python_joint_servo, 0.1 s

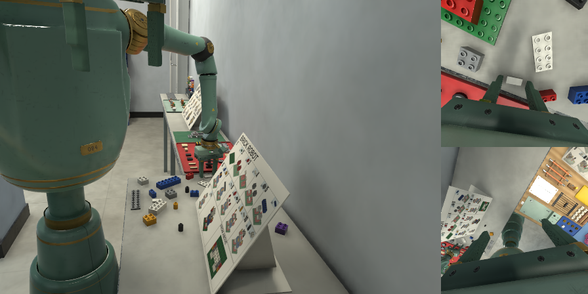R joints 126 30 -105 90 -99 114 -160, 452 -147 528, 0 0 -100, 0 -100 0, 110. L joints 43 85 -118 93 66 -17 5, 120 541 16, -1 0 -100, -51 -86 1, 48. Torso joints 476. Base. Camera 797 -432 567, -51 79 -34, 83 55 6
right.servo_j([2.194, 0.528, -1.830, 1.579, -1.723, 1.985, -2.798])
right.gripper.move(0.110)
left.servo_j([0.747, 1.481, -2.062, 1.624, 1.157, -0.293, 0.087])
left.gripper.move(0.048)
torso.move(0.476)
base.move(0.000, 0.000, 0.000)

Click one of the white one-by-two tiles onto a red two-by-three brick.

left.servo_j([0.742, 1.474, -2.062, 1.616, 1.150, -0.287, 0.094])
